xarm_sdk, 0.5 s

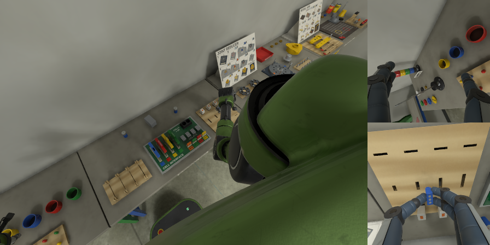R 460 -643 66, 17 5 -98, -2 100 5, 5, tips 0 -10 144, 12 12 147, -12 12 146. L 473 509 249, 63 47 -62, -50 -37 -78, 126, tips 0 75 145, 12 -74 147, -12 -74 147. Base. Head -37 57. Camera 89 -44 927, 43 -33 -84, -60 -80 0
right.set_servo_cartesian([460.4, -642.8, 65.7, 177.0, 10.0, -179.6])
right.set_gripper_position(37)
right.move_thumb(0.0, -10.5, 143.9)
right.move_index(11.5, 12.1, 146.5)
right.move_middle(-11.5, 12.1, 146.2)
left.set_servo_cartesian([473.1, 509.5, 248.7, -128.5, 0.2, -53.3])
left.set_gripper_position(850)
left.move_thumb(0.0, 75.2, 145.4)
left.move_index(11.5, -74.1, 146.5)
left.move_middle(-11.5, -74.1, 146.5)
base.move(0.0, 0.0, 0.0)
head.move(-37.1, 57.3)

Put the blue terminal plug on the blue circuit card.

right.set_servo_cartesian([463.0, -513.1, 101.6, 176.4, 9.9, -179.7])
right.set_gripper_position(0)
right.move_thumb(0.0, 14.4, 129.6)
right.move_index(11.5, -10.3, 135.8)
right.move_middle(-11.5, -9.7, 135.6)
left.set_servo_cartesian([473.0, 510.5, 248.2, -128.5, 0.1, -53.3])
head.move(-37.0, 57.3)
